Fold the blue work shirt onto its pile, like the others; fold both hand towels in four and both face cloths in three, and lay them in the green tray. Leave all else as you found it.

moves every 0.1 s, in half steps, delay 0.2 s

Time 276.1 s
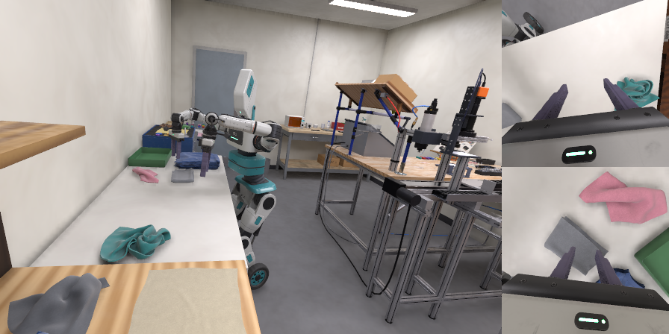C517 R383625669496600505430494571050e396556740 L452605539492599492507492401090e531549556

R520520477502516502500 L492504487497470506500
R519520479502516502500 L490502488497472506500
R517520478502516502500 L492502489497472506500
R517520478502516500500 L492502487497470508500e499490504
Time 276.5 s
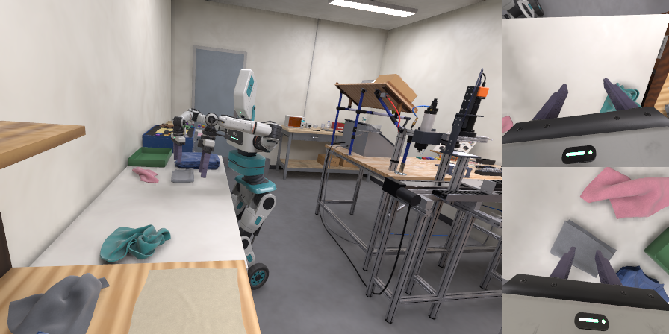C517 R387630664495600507440492580050e396556734 L450606537490599488530491405090e531549556

R520520477502516500500 L492502487497470508500e499492504
R519518479502516502500 L492500489497470506500
R519518479502516502500e503496468 L492500489497470506500
R519520479502516502500 L492500487497470508500
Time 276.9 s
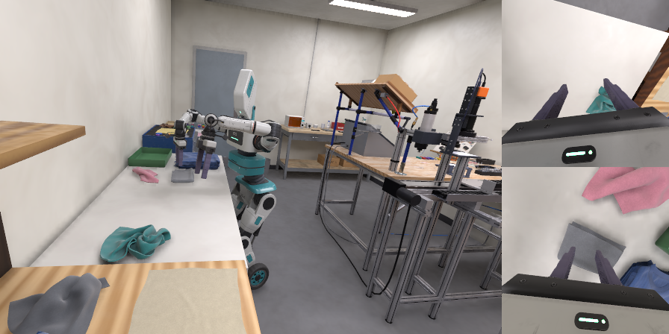C517 R391634660495599509451489586050e396557727 L448606534488598483552491415090e530548557

R519520479502518502500 L492502487497470508500
R519520479502516500500 L494502487497470506500
R520520477502516500500 L494502487497472506500
R520520477502516502500 L492502487497472506500
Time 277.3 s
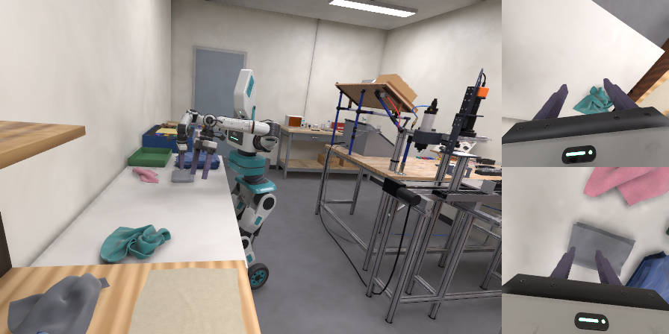C517 R396638655495599512462487592050e396558720 L447607531488597478571492430090e529547557

R519518479502516502500 L492502487497472506500
R514514484502512502500 L495502491497476504500
R510510489502508500500 L497500493497484504500
R505506495500504500500
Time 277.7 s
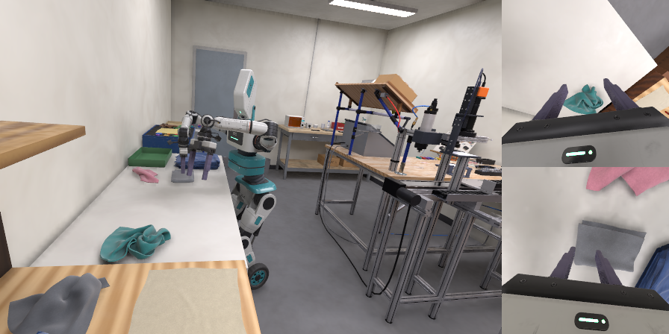C517 R400642651495599514473485595050e397559714 L445607529490596473584494446090e526547558

hold
L500500500500500500500
hold
hold
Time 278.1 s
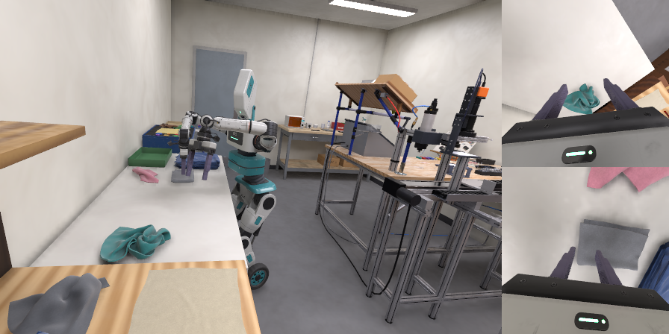C517 R400643650496599514475485596050e398560713 L445607528489596472585494448090e526547558

hold
R500498500
R500498502 L500500502
hold
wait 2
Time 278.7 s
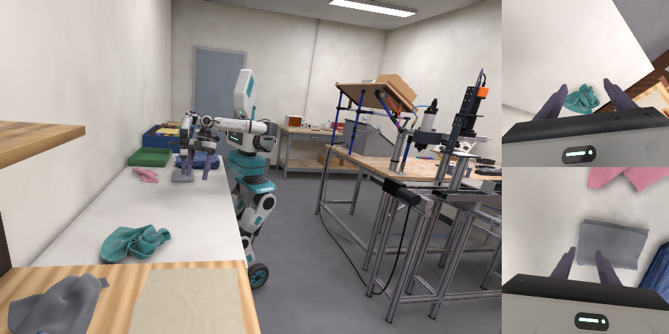C517 R400643650496599514475485596050e397559713 L445607528490596472585494448090e526547558

R500510500
R498522500
R496534499
R494540499
R494544501
